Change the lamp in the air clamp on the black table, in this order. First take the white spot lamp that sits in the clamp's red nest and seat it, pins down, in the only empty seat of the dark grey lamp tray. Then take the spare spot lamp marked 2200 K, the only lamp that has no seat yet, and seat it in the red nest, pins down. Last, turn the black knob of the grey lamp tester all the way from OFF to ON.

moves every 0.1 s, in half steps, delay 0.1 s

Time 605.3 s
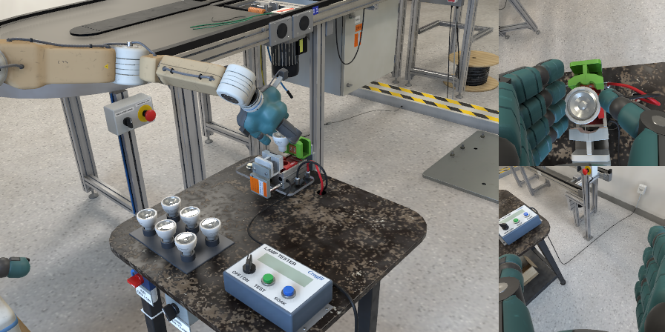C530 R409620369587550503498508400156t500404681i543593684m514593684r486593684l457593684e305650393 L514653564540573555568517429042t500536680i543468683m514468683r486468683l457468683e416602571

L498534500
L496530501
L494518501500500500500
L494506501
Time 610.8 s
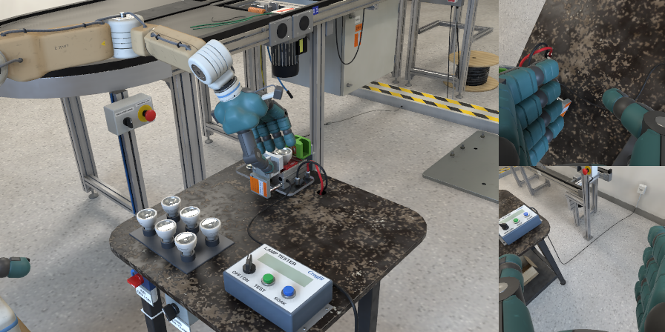C530 R409621369587550503498508400156t500404681i543593684m514593684r486593684l457593684e305650393 L504647521543590508471522407055t500542680i543461684m514461684r486461684l457461684e416586575

L484500450504534509500
L484502450505534507500
L484504450505534507500
L483506450507534507500
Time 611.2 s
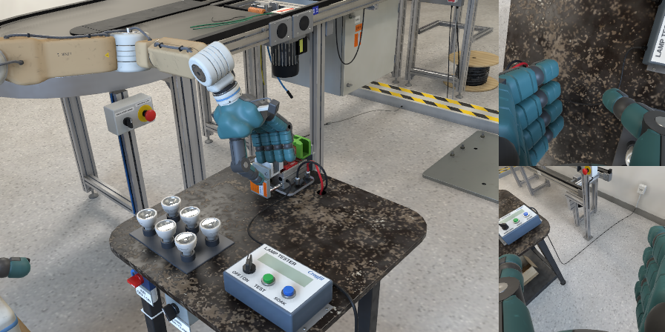C530 R409621369587550503498508400156t500404681i543593684m514593684r486593684l457593684e305650393 L502648510538593500446522419055t500542680i543461684m514461684r486461684l457461684e419595570

L484508450507534507500
L484510450507534507500
L486510450509534506500
L484508448509534504500
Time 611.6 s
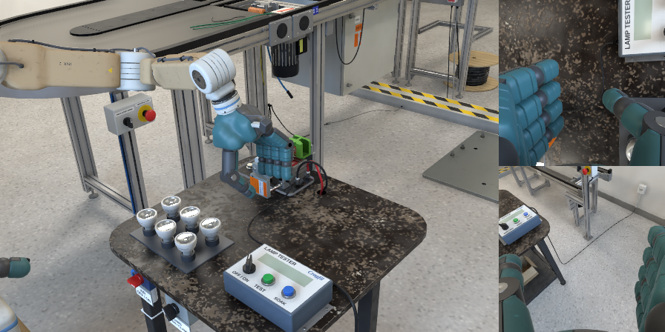C530 R409621369587550503498508400156t500404681i543593684m514593684r486593684l457593684e305650393 L499650499532595496426522437055t500542680i543461684m514461684r486461684l457461684e422605561

L484508446509534504500
L486508448509534504500
L486508448509536502500
L484506448511534502500
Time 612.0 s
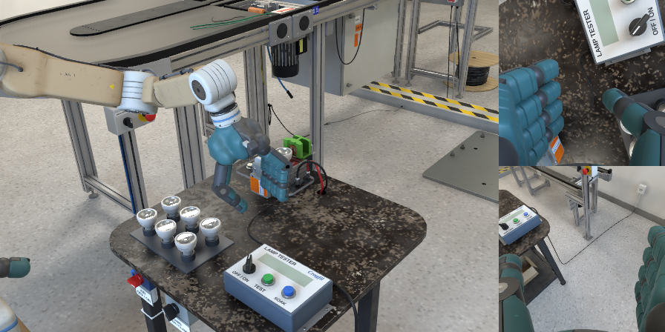C530 R409621369587550503498508400156t500404681i543593684m514593684r486593684l457593684e305650393 L496653487527596495411523460055t500542680i543461684m514461684r486461684l457461684e425615549

L484504448510534500500
L486502448510534500500
L484502448510534500500
L484502448510534500500
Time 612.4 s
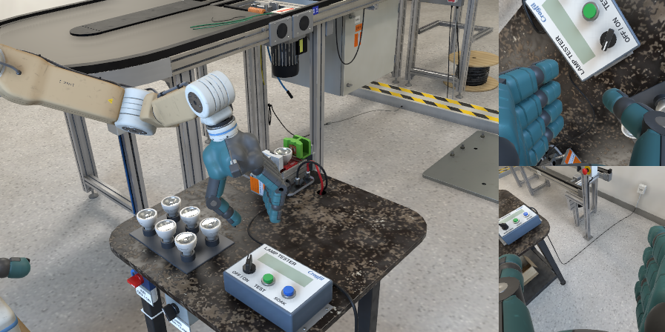C530 R409621369587550503498508400156t500404681i543593684m514593684r486593684l457593684e305650393 L493655475524597495404523487055t500542680i543461684m514461684r486461684l457461684e426622536

L484502448510534500500
L484502448512534500500
L484502450510532498500
L488500459508526499500
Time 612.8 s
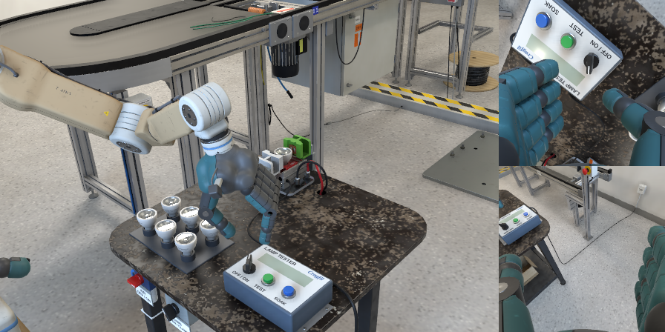C530 R409621369587550503498508400156t500404681i543593684m514593684r486593684l457593684e305650394 L491656465523597497403523512055t500542680i543461684m514461684r486461684l457461684e426626523

L491498475506516499500
L494498489502508500500
L495496497
hold
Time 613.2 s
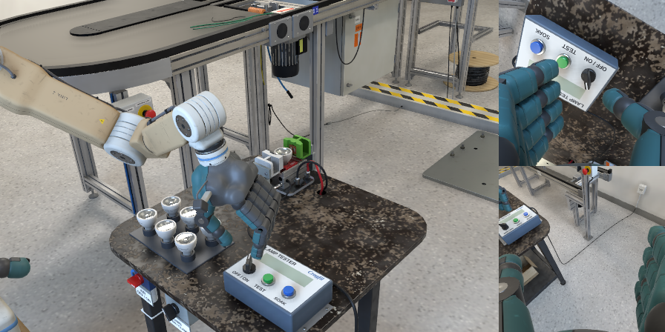C530 R409621369587550503498508400156t500404681i543593684m514593684r486593684l457593684e305650394 L489657458523597498407522529055t500542680i543461684m514461684r486461684l457461684e425628516

hold
L500508500t500498500i500503500m500503500r500503500l500503500
L502522500500498498500t500492500i500508500m500508500r500508500l500508500
L502534502t500489500i500512500m500512500r500512500l500512500
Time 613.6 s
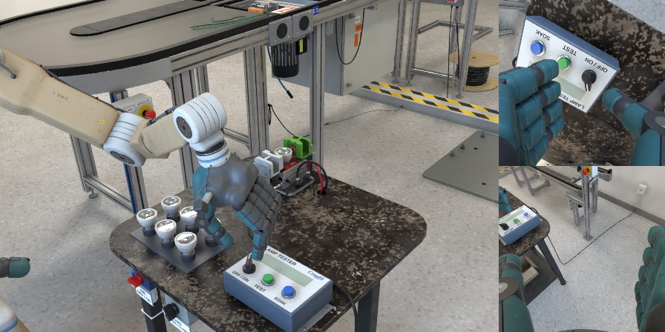C530 R409620369587550503498508400156t500404681i543593684m514593684r486593684l457593684e305650394 L489658457523597498407523529054t500542680i543461684m514461684r486461684l457461684e425629516

L503536504500498498500t500489500i500512500m500512500r500512500l500512500
L498536502500498500500t500499500i500501500m500501500r500501500l500501500
L498530500t500495499i500502499m500502499r500502499l500502499
L496524501t500497500i500503500m500503500r500503500l500503500
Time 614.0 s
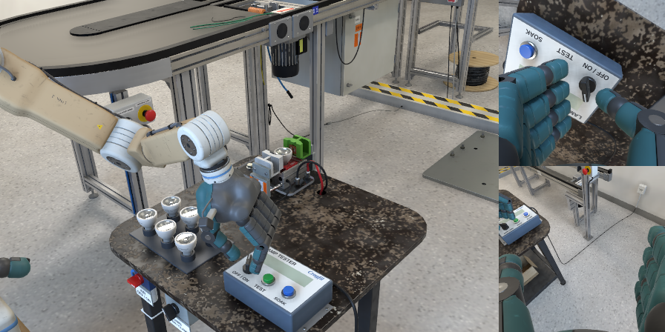C530 R409621369587550503498508400156t500404681i543593684m514593684r486593684l457593684e305650394 L490668458523597498407522528035t500533680i543472684m514472684r486472684l457472684e422632516

L496518501i500504500m500504500r500504500l500504500
L496510503t500496500
hold
Lt500493498i500503499m500503499r500503499l500503499
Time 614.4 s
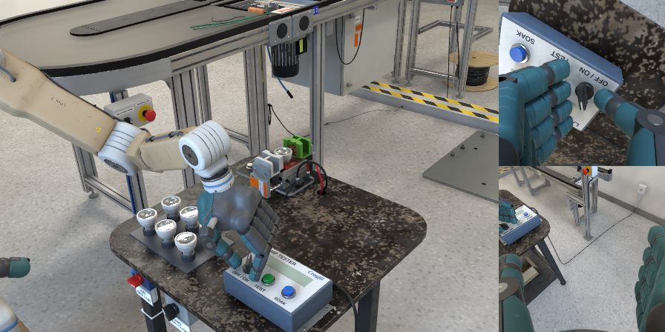C530 R409621369587550503498508400156t500404681i543593684m514593684r486593684l457593684e305650394 L490672458523597499407523528028t500529680i543475683m514475683r486475683l457475683e421634516

Lt500501500i500501500m500501500r500501500l500501500
Lt500497500i500502500m500502500r500502500l500502500
Lt500498501i500504500m500504500r500504500l500504500
Li500504500m500504500r500504500l500504500
Lt500497501i500504500m500504500r500504500l500504500
Lt500496500i500504500m500504500r500504500l500504500
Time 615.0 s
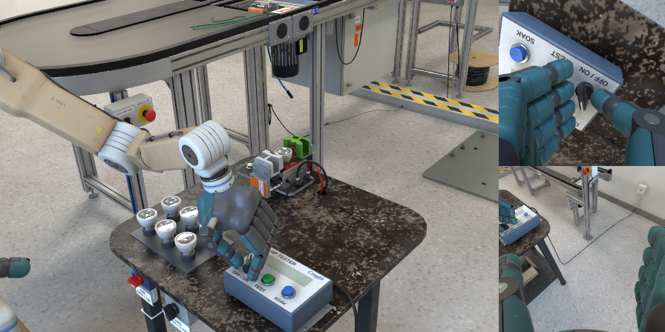C530 R409621369587550503498508400156t500404681i543593684m514593684r486593684l457593684e305650394 L490672458523597498407523528020t500525680i543480683m514480683r486480683l457480683e421634516

Lt500496500i500504500m500504500r500504500l500504500
Lt500496500i500504500m500504500r500504500l500504500
Lt500496500i500504500m500504500r500504500l500504500
Lt500496500i500504500m500499500r500504500l500504500
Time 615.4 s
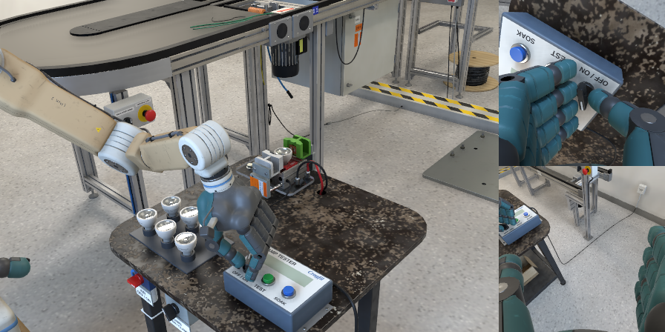C530 R409621369587550503498508400156t500404681i543593684m514593684r486593684l457593684e305650394 L490672458523597498407523528013t500522680i543483683m514483683r486483683l457483683e421634516

Lt500496500i500504500r500504500l500504500
Lt500496500i500505500r500505500l500505500
L496496501500506500500t500496500
L496498501500514500500t500496500i500505500r500505500l500505500
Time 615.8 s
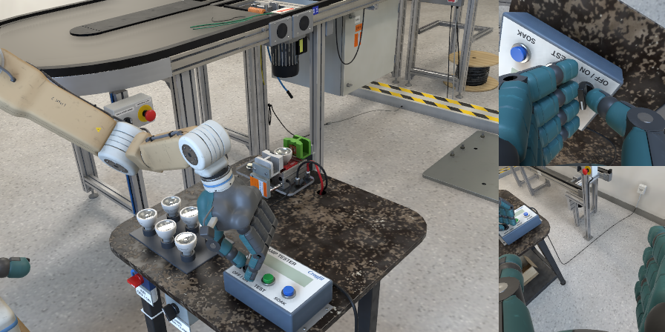C530 R409621369587550503498508400156t500404681i543593684m514593684r486593684l457593684e305650394 L490671458523597498407523528008t500519680i543485684m514485684r486485684l457485684e421634516

L496498501500524500500t500501500i500506500r500506500l500506500
L498498500500532498500
L498498500500534498500i500507499r500507499l500507499
L496498501500536500500t500494498i500503499m500502499r500503499l500503499
